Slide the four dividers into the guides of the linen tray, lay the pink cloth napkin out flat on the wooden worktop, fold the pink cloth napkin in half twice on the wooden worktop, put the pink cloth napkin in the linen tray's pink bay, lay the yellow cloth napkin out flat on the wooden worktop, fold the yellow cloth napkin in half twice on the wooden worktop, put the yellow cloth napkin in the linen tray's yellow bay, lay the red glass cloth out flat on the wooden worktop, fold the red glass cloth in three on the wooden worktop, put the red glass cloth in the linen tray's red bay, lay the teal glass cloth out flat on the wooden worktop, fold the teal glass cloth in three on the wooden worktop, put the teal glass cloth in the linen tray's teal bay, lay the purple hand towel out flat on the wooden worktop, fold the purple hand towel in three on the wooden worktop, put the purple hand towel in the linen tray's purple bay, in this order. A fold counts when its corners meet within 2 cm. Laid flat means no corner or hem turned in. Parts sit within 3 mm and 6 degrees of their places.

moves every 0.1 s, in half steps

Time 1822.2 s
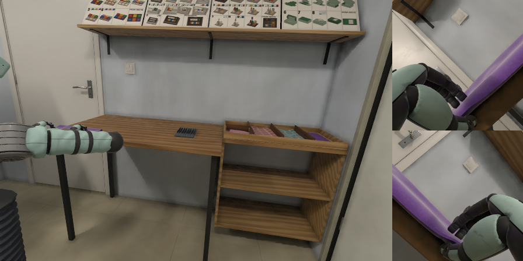C515 R346581504511567573510426566013t513526605i518552605m503552606e413565441 L298581512510567574491574434021t513478604i518445605m503443605e218589461

R500490498t500505500i500494500m500494500 L500490498t500497500i500505500m500505500
R500492498i500495500m500494500 L500492498t500497500e497490504
Rt500504500i500494500m500494500 Lt500496500i500505500m500505500
Rt500506500i500493500m500493499 Lt500496500i500505500m500505500
Ri500492499m500492499 Lt500496500i500506500m500506500
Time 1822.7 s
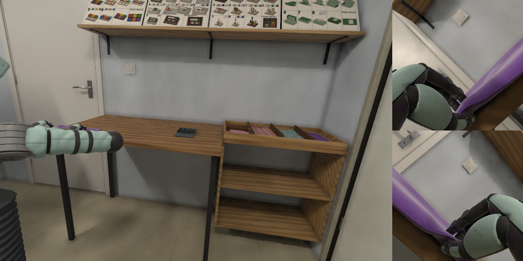C515 R347580504511567573510426566007t513528606i518548607m503547607e413564441 L298580511510567574491574434011t513474605i518451606m503450606e218588462

Rt500502499i500491498m500491498 Lt500495500i500506500m500506500
Rt500508498i500493498m501495498 Lt500495500i500507499m500507499
Rt501514496i499491497m501494496 Lt500493500i499509498m500508499
Rt501519495i498490496m501494496 Lt500498499m500508498
Rt501519494i498489496m501493496 Lt500493498i499506498m501505498
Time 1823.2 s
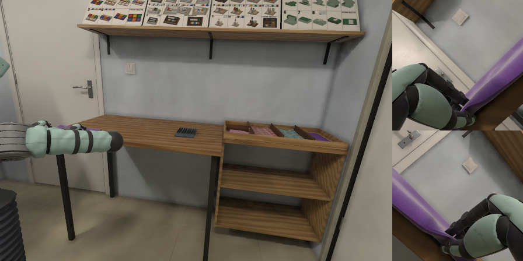C515 R347580504511567573510426566005t513528606i518546607m503546607e413564441 L298580511510567574491574434008t513474606i518454607m503454608e218587462

Lt500487497i499509497m501507497
Lt501482495i499510496m501507496
Lt501482495i499511496m501508496
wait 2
Rt502519494i499486495m500491496 Lt501481494i498512495m500509495
Rt502520493
hold
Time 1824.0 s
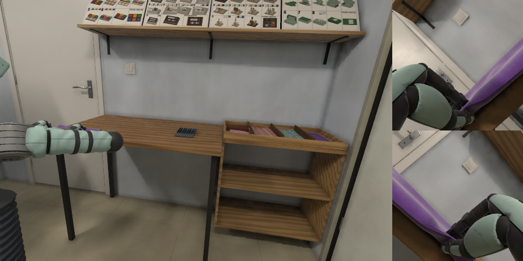C515 R346580504511567573510426566004t512529606i516546606m504546607e413564441 L298580511510567574491575434005t513472605i517455606m503454607e218587462

hold
hold
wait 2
R500490502498500500500 L500490500
R500482504496500500500 L500482504496500500500
R501474506494500501500 L501474506494500501500
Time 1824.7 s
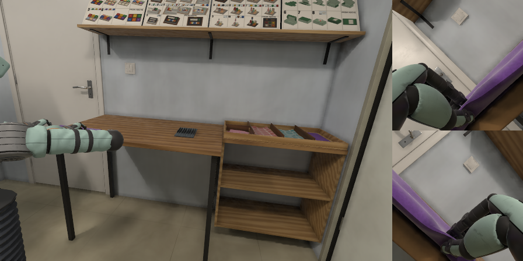C515 R347578505511569572510428568004t512529606i516546606m504545607e413563441 L298578512510568572490573432004t513471605i517455606m503454607e219587463

R501468506494500501500e499472506 L501470506492500501500
R501466506492500501500e499468506 L501468506492500501500
R501464508492500501500 L501466506492500501500
R501464508492500501500 L503466506492500501500
R501466510490500501500 L501466510492500501500
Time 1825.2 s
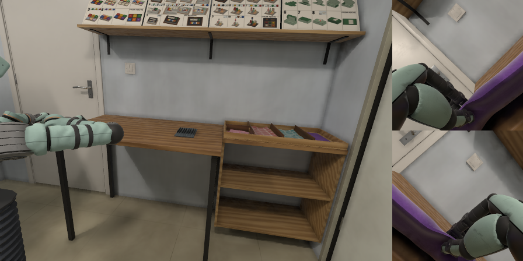C515 R347570508510575566511433574004t512529606i516545606m504545607e413556443 L298570515509574567489567427004t513471605i517455606m503454607e222584466

R501466512488500501500 L501466510488500501500e512476517
R501466512488500501500 L501466510486500502500
R501466510486500502500 L501468510486500502500
R501468510486500502500 L501468510486500502500
R501468512486500502500 L501466512486500502500
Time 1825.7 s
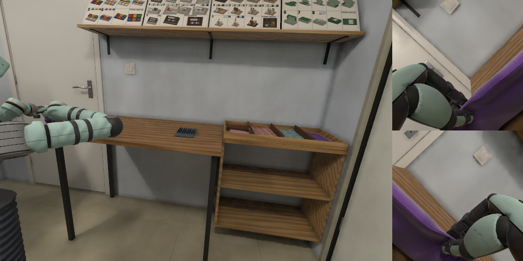C515 R348562511509583556512444582004t512528606i516545606m504545607e412548444 L299562518508582556488557418004t513472605i517455606m503454607e228578470

R501466512486500502500 L501466512486500504500
R501466512486500502500 L501466510486500504500
R501466510486500502500e493472505 L501464510486500502500
R501466508488500501500 L501464510490500501500
R501464508490500501500 L501466508492500501500
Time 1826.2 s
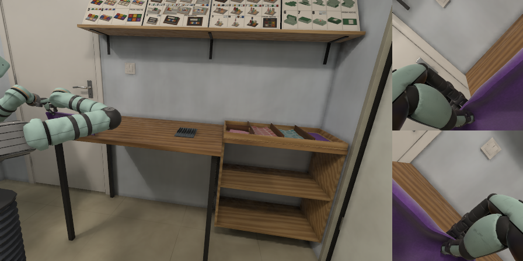C515 R348553515507589545513455588004t512528606i516545606m504545607e410541445 L299554521506589546487546412004t513472605i517455606m503454607e234571474

R501464506492500503500 L501468508492500501500
R501466506492500503500 L501468506492500501500
R500466504492500501500 L500466504492500501500
R500468504494500501500 L500464504492500501500
R500468504494500501500 L498466504492500501500e507468507
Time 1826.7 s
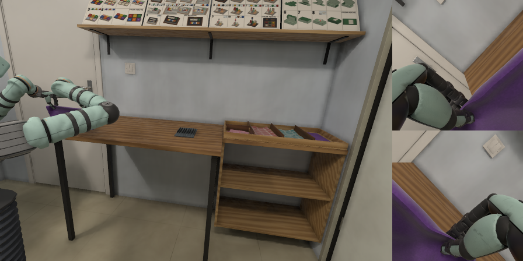C515 R348545516506592538513462591004t512528606i516544606m504545607e408535446 L300545524505592538486539409004t513472605i517455606m503454607e238564477

R500468504492500501500 L498468504494500501500
R500472504494500501500 L498472504496500500500
R500478504496500500500 L500478502496500500500
R500486500 L500486500
hold
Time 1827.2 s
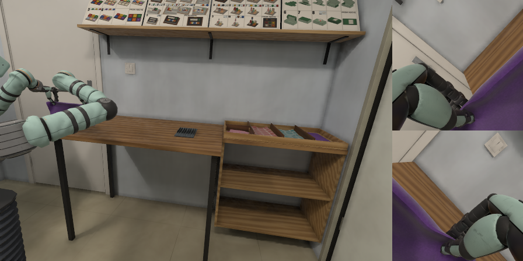C515 R349540518505594534513466593004t512528606i516544606m504544607e405532447 L299541525505594535486535407004t513472605i517455606m503454607e240557478

hold
hold
hold
hold
hold
